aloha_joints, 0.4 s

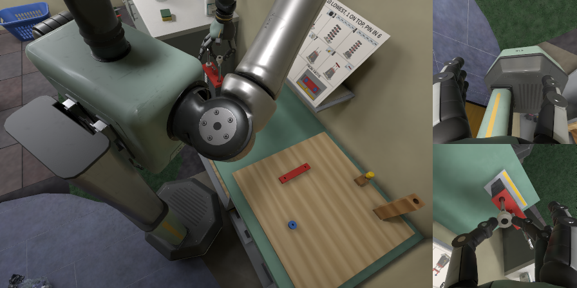R joints 117 3 -110 91 -68 29 62, 480 48 1164, -2 6 -100, -45 89 6, 22, tips 0 -21 144, 23 77 145, 0 19 146, -23 78 145. L joints 1 27 -107 29 -1 7 -90, -22 364 470, -17 -12 -98, 96 -25 -13, 126, tips 0 76 145, 23 -74 147, 0 -74 147, -23 -74 147. Torso joints 858. Base. Camera -137 -347 1701, 43 28 -86, 57 -82 2
[0.010, 0.474, -1.863, 0.504, -0.019, 0.123, -1.562, 1.00, 0.000, 0.076, 0.145, 0.023, -0.074, 0.147, 0.000, -0.074, 0.147, -0.023, -0.074, 0.147, 2.048, 0.056, -1.918, 1.587, -1.183, 0.508, 1.082, 0.17, 0.000, -0.021, 0.144, 0.023, 0.077, 0.145, 0.000, 0.019, 0.146, -0.023, 0.078, 0.145, 0.858, 0.000, 0.000, 0.000]

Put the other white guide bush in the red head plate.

[0.010, 0.476, -1.863, 0.508, -0.019, 0.120, -1.562, 1.00, 0.000, 0.076, 0.145, 0.023, -0.074, 0.147, 0.000, -0.074, 0.147, -0.023, -0.074, 0.147, 2.003, 0.110, -1.913, 1.705, -1.125, 0.334, 1.156, 0.06, 0.000, -0.013, 0.141, 0.023, 0.077, 0.145, 0.000, 0.007, 0.142, -0.023, 0.078, 0.145, 0.858, 0.000, 0.000, 0.000]
